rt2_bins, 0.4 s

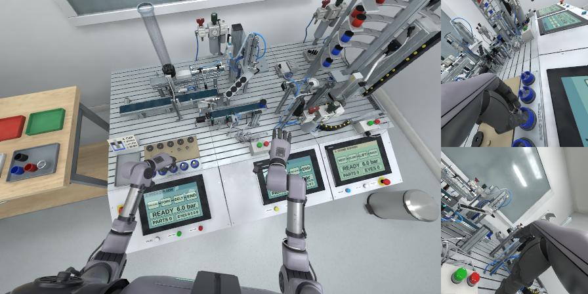R 523 -217 210, 56 -21 -80, 82 -2 57, 96, tips 15 -12 123, 26 105 124, 5 106 125, -16 106 122, -40 102 103. L 388 295 67, 2 -2 -100, -76 65 -2, 13, tips 15 -32 124, 21 -58 126, 5 -60 125, -12 -42 59, -27 -39 53. Base. Camera 216 6 886, 36 4 -93, 11 -99 0

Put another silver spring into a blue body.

0 128 128 128 128 128 128 0 128 128 128 128 128 128 128 128 128 128 128 128 128 128 128 128 128 116 128 128 128 217 128 133 129 128 126 128 128 125 128 128 128 128 128 128 128 128 128 128
